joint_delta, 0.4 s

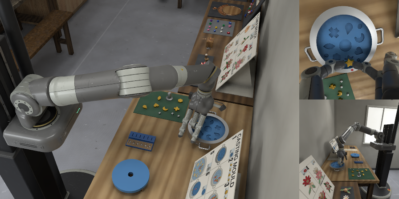R joints 2 69 53 75 146 -81 11, 641 287 46, -4 -8 -100, -34 -94 8, 19, tips 0 -23 158, 30 111 168, 0 19 161, -30 111 167. Torso joints 780. Camera 658 -706 1122, -17 70 -69, 97 23 -1

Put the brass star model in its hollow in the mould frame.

R498501497502492508501485t500502499i500506495m500496498r500500500
